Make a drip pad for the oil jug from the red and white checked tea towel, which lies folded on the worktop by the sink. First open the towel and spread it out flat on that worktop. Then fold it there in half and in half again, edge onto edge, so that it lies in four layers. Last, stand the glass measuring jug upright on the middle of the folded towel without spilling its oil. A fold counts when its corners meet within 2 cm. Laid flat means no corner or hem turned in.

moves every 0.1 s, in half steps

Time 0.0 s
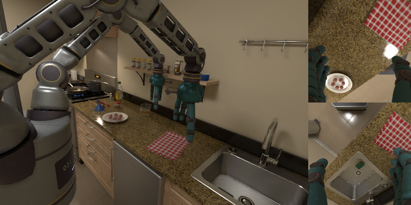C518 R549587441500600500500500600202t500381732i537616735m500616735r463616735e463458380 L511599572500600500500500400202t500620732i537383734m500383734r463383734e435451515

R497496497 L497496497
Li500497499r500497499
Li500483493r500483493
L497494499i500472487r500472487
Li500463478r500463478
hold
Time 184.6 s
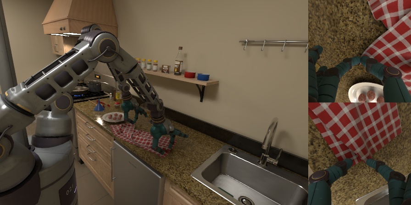C518 R532654488528594519577466555042t500463732i537664707m500533734r463664707e450497413 L463654591522595522433531433000t500517732i537376732m500491735r463376732e400479527

R488500485
R477500472
R472502464t500499500
R471506462t500497500
R471508462
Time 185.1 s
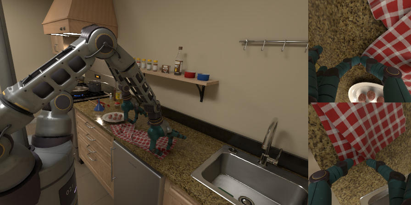C518 R528654483528594520576466554038t500467731i537664707m500533734r463664707e448493411 L463654591522595522433531433000t500517732i537376732m500491735r463376732e400479527

R471508462t500495501
R471508462t500493502
R470510460t500492503
R470512458t500490503
R470512460t500488504
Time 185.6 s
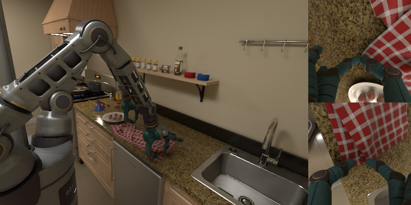C518 R522655475528594520576465554035t500470729i537664707m500534734r463664707e445488407 L463654591522595522433531433000t500517732i537376732m500491735r463376732e400479527

R478512470t500486505
Rt500484505
Rt500483506
Rt500481506
Rt500480506
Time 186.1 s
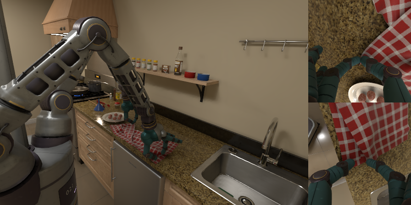C518 R519655472528594520577466554035t500470730i537664707m500534734r463664707e444487406 L463654591522595522433531433000t500517732i537376732m500491735r463376732e400479527

Rt500479506
Rt500478506
Rt500478506
Rt500477505
R499494498t500476505
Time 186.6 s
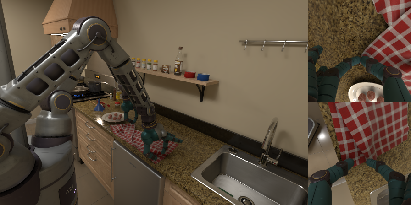C518 R520655472528594519577466555037t500468731i537664707m500533734r463664707e444487406 L463654591522595522433531433000t500517732i537376732m500491735r463376732e400479527

R500472500t500476505
R507456506t500479504
R521458528501496497500t500491501
R539468554503492497500t500511498
R549484569502492499500t500517497
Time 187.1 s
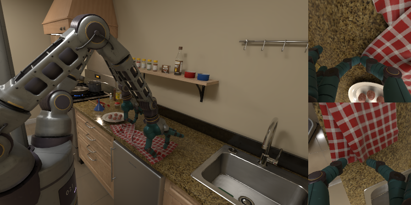C518 R524647477528594520575466556059t500446735i537664707m500533734r463664707e444486404 L463654591522595522433531433000t500517732i537376732m500491735r463376732e400479527

R552492571504492499500t500517497
R550492573503492497500
R549492569505492496500
R548492572505492496500t500502499
R548496567505492496500
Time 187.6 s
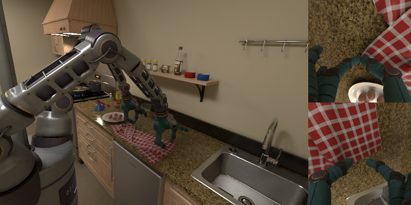C518 R537646496526594522571466562042t500463732i537664707m500533734r463664707e454498410 L463654591522595522433531433000t500517732i537376732m500491735r463376732e400479527

R544514561504492494500
R534536547506494493500
R523548528
R511544513
R503524503
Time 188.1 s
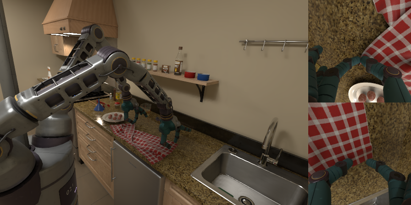C518 R545654507526593524568464564040t500465731i537664707m500534734r463664707e460511416 L464654591522595522433531433000t500517732i537376732m500491735r463376732e400479527

R497512499
Rt500496502
R499510498502500499500t500495502
Rt500494503
Rt500493503
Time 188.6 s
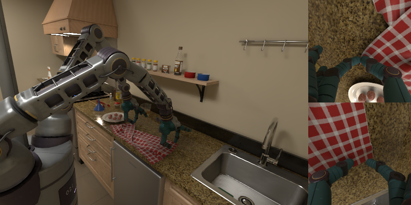C518 R545654507526593525568464564038t500467730i537664707m500534734r463664707e460512416 L463654591522595522433531433000t500517732i537376732m500491735r463376732e400479527

R497510497
Rt500492503
Rt500491503
hold
Rt500490503
